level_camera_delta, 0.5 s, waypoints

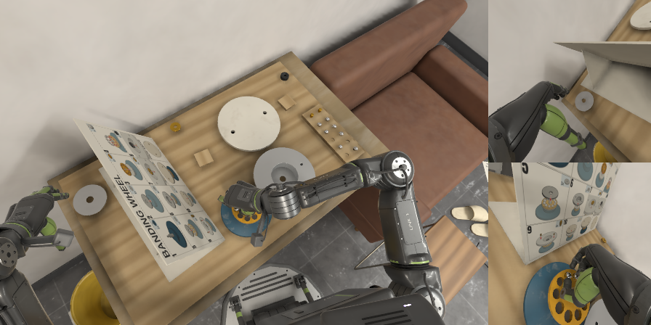R 41 836 223, -1 100 1, -90 -1 44, 12, tips 18 28 107, 18 66 108, 7 44 70, -10 41 62, -22 40 57. L -361 685 148, 1 100 0, 22 0 -98, 96, tips 15 12 123, 21 -106 124, 4 -106 125, -13 -107 122, -28 -104 102. Base. Camera 904, 7 91 41, 100 -8 0

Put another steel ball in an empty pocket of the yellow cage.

R521444513500502500499t500500500i500500500m500499504r500500502l501500503 L499500499500500500500 B500500500
